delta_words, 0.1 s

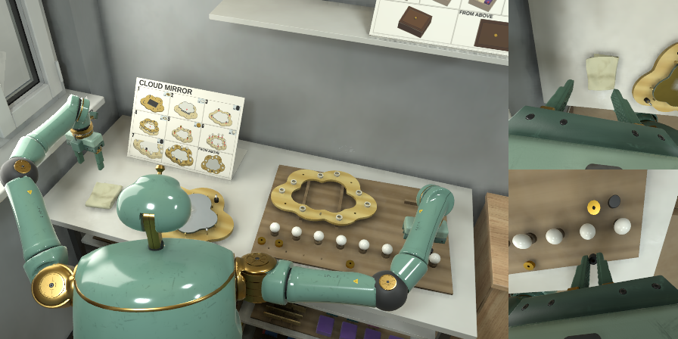R 492 1072 905, 1 100 0, 99 -1 -15, 14. L -518 1022 1226, 1 100 0, 92 0 -40, 70. Base. Camera 1163, 1 65 76, 100 -2 0

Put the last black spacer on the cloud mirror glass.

R left 51 down 1 away 10 ccw 4 close 14 L right 0 B500500500
